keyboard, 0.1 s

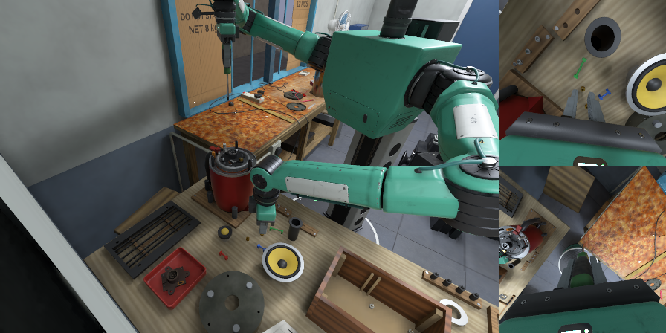R -77 200 876, 0 100 0, -22 0 97, 29. L 58 559 434, 0 100 0, -1 0 -100, 19. Base. Camera 602, 2 61 79, 100 -4 0

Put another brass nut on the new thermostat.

R> x29 L> f1 q1
